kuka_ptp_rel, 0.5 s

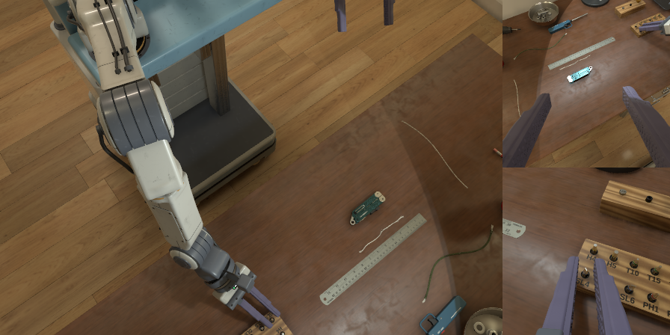R joints 16 69 91 136 36 18, 900 -255 48, 76 21 -62, 27 -96 0, 16. L joints 23 -16 145 67 38 82, 614 179 382, 65 -33 -68, -42 -90 4, 80. Torso joints 728. Camera 917 -322 944, -32 25 -91, 61 79 0

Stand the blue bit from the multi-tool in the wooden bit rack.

R: PTP_REL {A1 2.91, A2 -9.83, A3 12.80, A4 -0.68, A5 2.78, A6 -2.53}
R: GRIP(50.0)
